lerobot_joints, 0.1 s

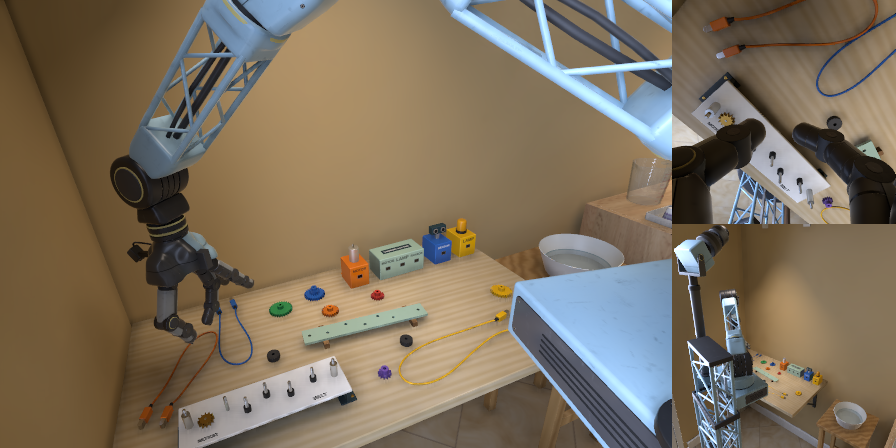R joints -69 50 -8 82 8 52 88, 389 694 168, -3 -4 -100, 87 -49 -1, 24, tips 0 -29 175, 30 120 161, 0 18 177, -30 120 161. Torso joints 587. Camera -198 491 610, 90 -9 -43, -14 -99 -7
{"j1.pos": -69.3, "j2.pos": 49.8, "j3.pos": -7.7, "j4.pos": 81.8, "j5.pos": 8.2, "j6.pos": 52.0, "j7.pos": 88.0, "grip.pos": 16, "thumb_x.pos": 0.0, "thumb_y.pos": -29.2, "thumb_z.pos": 175.3, "index_x.pos": 30.3, "index_y.pos": 120.5, "index_z.pos": 160.8, "middle_x.pos": 0.0, "middle_y.pos": 18.2, "middle_z.pos": 176.6, "ring_x.pos": -30.3, "ring_y.pos": 120.5, "ring_z.pos": 160.8, "t1.pos": 586.5}

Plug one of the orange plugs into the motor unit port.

{"j1.pos": -71.2, "j2.pos": 52.3, "j3.pos": -9.4, "j4.pos": 79.3, "j5.pos": 10.8, "j6.pos": 52.3, "j7.pos": 96.5, "grip.pos": 16, "thumb_x.pos": 0.0, "thumb_y.pos": -25.2, "thumb_z.pos": 175.3, "index_x.pos": 30.3, "index_y.pos": 124.3, "index_z.pos": 156.9, "middle_x.pos": 0.0, "middle_y.pos": 22.2, "middle_z.pos": 177.6, "ring_x.pos": -30.3, "ring_y.pos": 124.3, "ring_z.pos": 156.9, "t1.pos": 586.5}
